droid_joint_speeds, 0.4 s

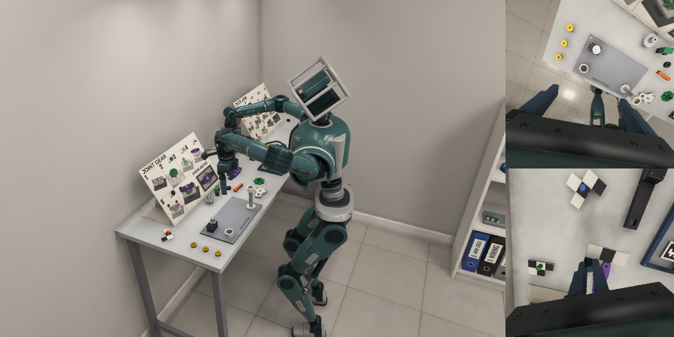R joints 87 51 -88 87 -92 89 111, 516 -301 109, 0 0 -100, -97 -25 0, 12. L joints -25 127 37 116 123 -81 43, 377 277 265, 0 0 -100, 0 -100 0, 110. Torso joints 411. Base. Camera 11 1468 1096, 18 -83 -52, -98 -20 -3

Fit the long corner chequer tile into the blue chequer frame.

[0.07, 0.50, -0.12, 1.05, 0.01, -0.04, -1.19, 1.00, 0.00, 0.00, 0.00, -0.01, 0.01, -0.01, 0.00, 0.00, -0.004, 0.000, 0.000, 0.000]
